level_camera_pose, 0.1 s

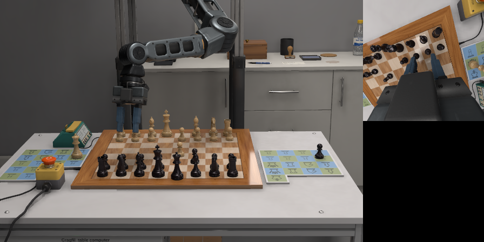R -170 487 1632, -9 94 -34, -97 -1 22, 38. Camera 625, -1 28 96, 100 2 0
R457622658491594466403499522038

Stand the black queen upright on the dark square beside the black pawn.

R469622651493593465402499518038
